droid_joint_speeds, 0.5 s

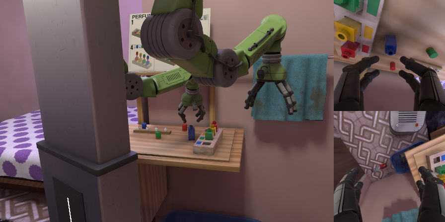R joints 6 -25 74 65 121 147 24, 459 -235 238, 2 0 -100, -1 100 0, 126, tips 18 -74 147, 18 74 147, -18 74 147, -18 -74 147. L joints -14 2 19 78 125 103 116, 559 174 116, 32 31 -89, -70 71 0, 46, tips 19 31 147, 18 -31 146, -18 -31 147, -18 31 147. Torso joints 829. Base. Camera -461 -593 472, 72 65 -24, 66 -75 -4

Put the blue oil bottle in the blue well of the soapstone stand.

[0.00, 0.00, 0.00, 0.00, 0.00, 0.00, 0.00, 0.00, 0.000, 0.000, 0.000, 0.000, 0.000, 0.000, 0.000, 0.000, 0.000, 0.000, 0.000, 0.000, 0.00, 0.01, -0.02, -0.02, 0.01, -0.04, 0.03, 0.63, 0.000, 0.000, 0.000, 0.000, 0.000, 0.000, 0.000, 0.000, 0.000, 0.000, 0.000, 0.000, 0.000, 0.000, 0.000, 0.000]
